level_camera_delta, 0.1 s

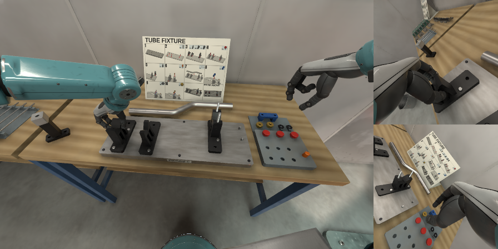R 299 242 302, -1 100 0, -34 0 94, 14, tips 15 26 124, 15 68 126, 6 44 74. L -256 388 342, 0 100 4, 100 0 -9, 29, tips 15 -24 124, 24 -68 126, 6 -68 125. Base. Camera 1339, 0 75 67, 100 0 0

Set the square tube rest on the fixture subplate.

R500500500500500500499t500500500i500500500m500500500 L500494500500500500502t500501500i500498500m500497500 B500500500
